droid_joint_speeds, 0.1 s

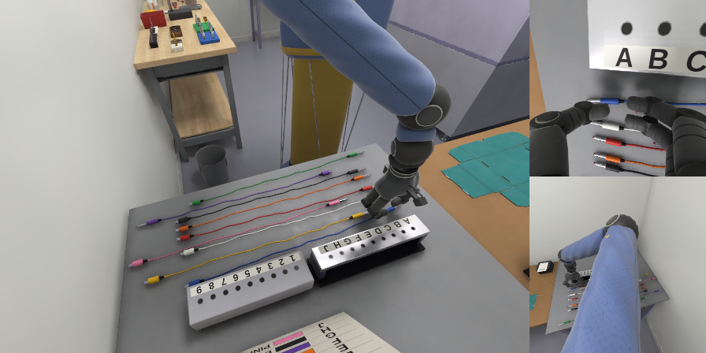R joints 96 -2 -125 88 -47 13 -116, 675 215 41, -12 13 -98, 47 -87 -18, 22, tips 0 -23 159, 15 21 160, -15 21 160. Torso joints 794. Base. Camera 1154 -40 652, -66 -17 -73, -19 98 -5

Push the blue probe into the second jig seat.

[0.04, 0.02, -0.05, -0.01, 0.06, 0.05, -0.25, 0.85, 0.000, 0.000, 0.000, 0.000, 0.000, 0.000, 0.000, 0.000, 0.000, 0.000, 0.000, 0.000, 0.00]
